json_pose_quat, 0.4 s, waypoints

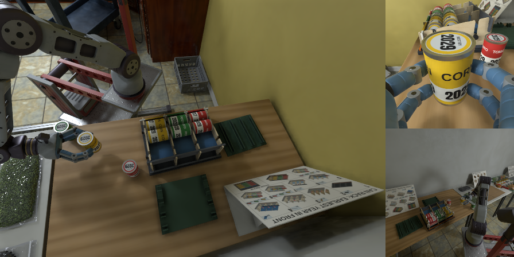R 401 -403 892, 79 53 -31, 56 -83 0, 47, tips 18 -32 146, 18 31 146, -18 30 146, -18 -31 146. Base. Camera 791 -529 1561, -6 47 -88, 93 34 12
{"arm": {"position": [0.401, -0.403, 0.892], "rotation": [0.170, -0.775, -0.239, -0.560], "gripper": 0.047, "thumb": [0.018, -0.032, 0.146], "index": [0.018, 0.031, 0.146], "middle": [-0.018, 0.030, 0.146], "ring": [-0.018, -0.031, 0.146]}, "base": [0.000, 0.000, 0.000]}

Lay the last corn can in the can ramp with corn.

{"arm": {"position": [0.473, -0.373, 0.920], "rotation": [0.164, -0.874, -0.280, -0.362], "gripper": 0.032, "thumb": [0.018, -0.008, 0.138], "index": [0.018, -0.003, 0.133], "middle": [-0.018, -0.003, 0.133], "ring": [-0.018, 0.002, 0.134]}}
